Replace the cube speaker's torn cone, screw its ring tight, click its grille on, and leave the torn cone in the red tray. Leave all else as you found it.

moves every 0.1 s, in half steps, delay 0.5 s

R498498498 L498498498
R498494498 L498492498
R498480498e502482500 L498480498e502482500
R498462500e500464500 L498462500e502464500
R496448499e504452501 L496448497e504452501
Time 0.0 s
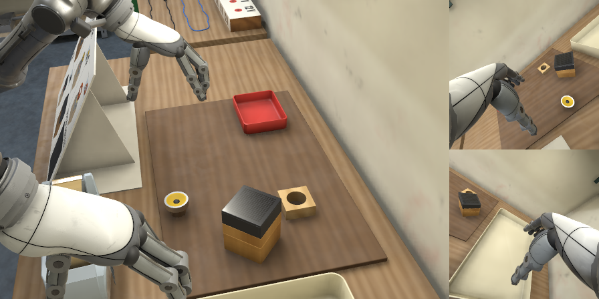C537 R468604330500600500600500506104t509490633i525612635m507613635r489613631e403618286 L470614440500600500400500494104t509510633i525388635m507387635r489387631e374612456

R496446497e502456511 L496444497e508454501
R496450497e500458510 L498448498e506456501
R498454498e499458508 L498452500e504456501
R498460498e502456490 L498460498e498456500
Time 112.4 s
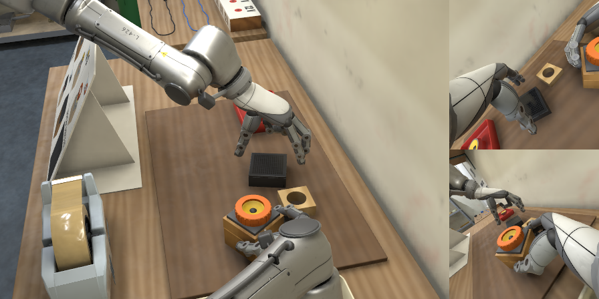C537 R508656397439550562571500570066t512510634i525592635m507592636r489593631e465593292 L516651442500600501401500512103t509509634i526389635m507389635r489456571e411564457

Rt502542490
Rt502542490 L498498495
Rt502542490
Rt502542490
Rt502542490
Rt502542490
Rt502542490 Li500503500m500502500
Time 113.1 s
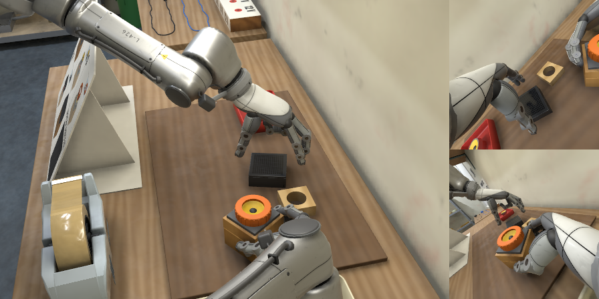C537 R508656397439550562571500570066t512510634i525592635m507592636r489593631e465593292 L516651443500600501401500512103t509509634i526389635m507389635r489456571e411565457

Rt502542490 L498506499t501496500i500506500m500506500
Rt502542490 L496518498497500501500t501493500i500509500m500509500
Rt502542490 L496526498t501491500i500510500m500510500
Rt502542490 L498528499t502491500i500510500m500510500
Rt502542490 L496524498t502490500i500510500m500510500
Rt502542490 L497516496t502490500i500510500m500510500
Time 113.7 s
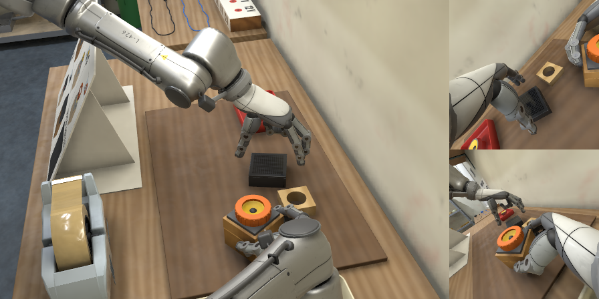C537 R508656397439550562571500570066t512510634i525592635m507592636r489593631e465593292 L516652442500600501401500512098t509507634i526393635m507392635r489456571e411565457

Rt502542490 L499506497t502489500i500506500m500505500
Rt502542490 Lt500494500i500503500m500502500
Rt502542490 L496496498t501477499i499510500m500509499r500500497
Rt502542490 L497488496t503462494i498519498m499517497
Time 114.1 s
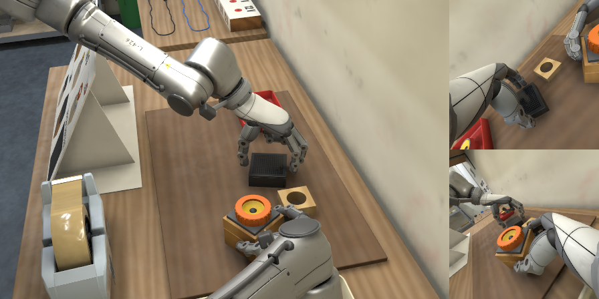C537 R508656397439550562571500570066t512510634i525592635m507592636r489593631e465593292 L515658442500600500401500512073t511495634i526406635m507405635r489456571e412567455

Rt502542490 L497472494500496500500t504456491i498523497m499521495r500500497
Rt502542490 L498458487500490500500t504455490i498524497m499522495r500500497
Rt502542490 L494442472500480500500t504456490m500523495r500500497
Rt502542490 L490430454500468500500t504456490r500500497
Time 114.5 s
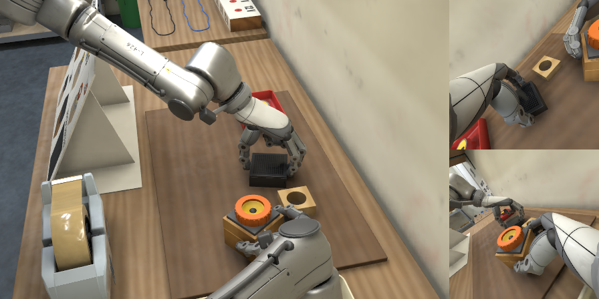C537 R508656397439550562571500570066t512510634i525592635m507592636r489593631e465593292 L516658442500600500401500512067t512492634i526409635m507408635r489456571e413568454

Rt502542490 L487428434500456500500t503457490m499522495r500499497e476536476
Rt502542490 L485430417502444501500t503459491i498523497m499521495r500499497e490548459
Rt502542490 L484438406502438501500t503461492i498521497m499520496r500499497
Rt503542490 L482448400502436501500t502463493m499519496r500499497
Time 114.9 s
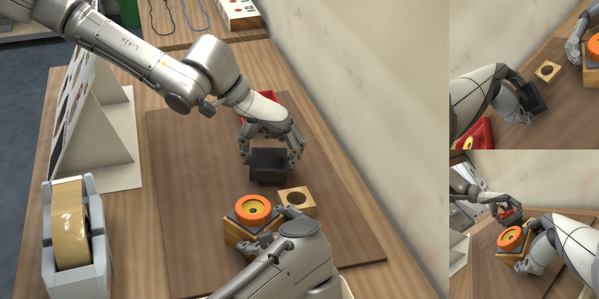C537 R508656397439550561571500570066t512510634i525591635m507592636r489593631e465593292 L515651440500600500400500504065t512491634i526409635m507409635r489456566e409568455

Rt503542490 L480464397502440501500t502465494i498519498m499518497r500499498
Rt503542490 L479482394502446501500t502466494m499517497r500498499
Rt503542490 L483500408502460501500t502466494i498518498e531542415
Rt503542490 L485514429502472501500t502467494e525528434
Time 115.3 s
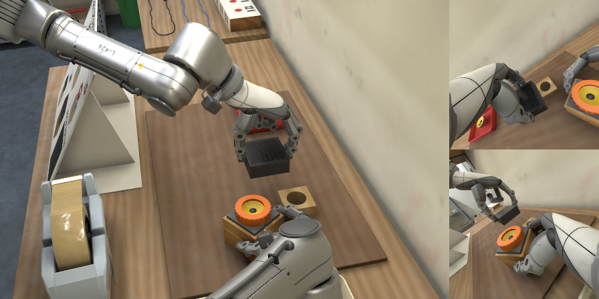C537 R508656397439550561571500570066t512510634i525592635m507592636r489593631e465593292 L512637425500600499405500467065t512491634i526409635m507409635r489455562e405578448

Rt503542490 L490518454502482501500t502466494
Rt503542490 L494516472t502465494i499519498
Rt503542490 L498508487t502464494
Rt503542490 L498502495499500502500t502464494m500518496
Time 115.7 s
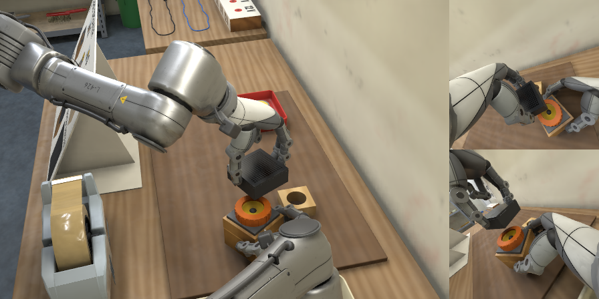C537 R508656397439550562571500570066t512510634i525592635m507592636r489593631e465593292 L508632405501600499424500435066t512491634i526409635m507409635r489453560e409590430

Rt503542490 Lt502464494
Rt503542490 Lt502464494
Rt503542490 Lt502465494m499517496
Rt503542490 Lt502465494
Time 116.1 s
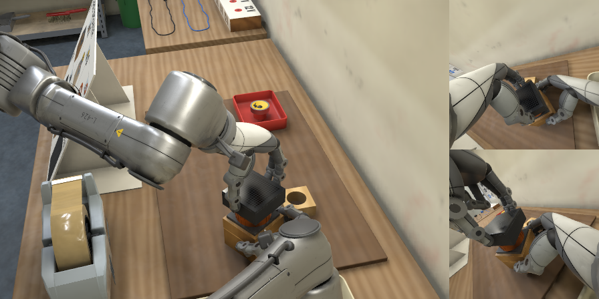C537 R508656397439550562571500570066t512510634i525592635m507592636r489593631e465593292 L507636399500600500430500429066t512491634i526409635m507409635r489453560e411592423

Rt503542490 Lt502465494
Rt503542490 L497498501t502465494
Rt503542490 Lt502465494
Rt503542490 Lt502465494
Rt503542490 Lt502465494
Rt503542490 Lt502465494
